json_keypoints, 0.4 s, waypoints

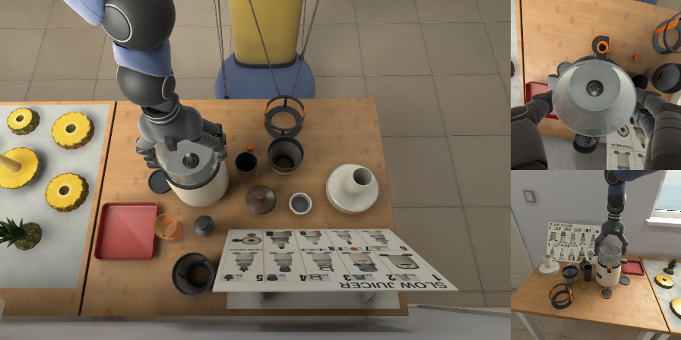R 766 -177 213, -1 0 -100, -13 99 0, 124, tips 0 -77 177, 15 71 178, -15 69 178. Base. Camera 1046 -14 855, -35 -2 -94, -1 100 -2
{"arm": {"points": [767.3, -177.4, 333.3, 775.9, -248.7, 213.1, 756.6, -105.7, 213.5], "thumb": [0.0, -76.8, 176.6], "index": [15.2, 70.9, 178.2], "middle": [-15.2, 69.3, 178.3]}, "base": [0.0, 0.0, 0.000]}

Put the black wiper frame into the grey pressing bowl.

{"arm": {"points": [767.0, -177.8, 333.8, 776.6, -255.0, 213.6, 755.6, -100.4, 214.0], "thumb": [0.0, -80.0, 176.6], "index": [15.2, 78.9, 178.1], "middle": [-15.2, 78.3, 178.2]}, "base": [-0.1, 0.0, 0.000]}
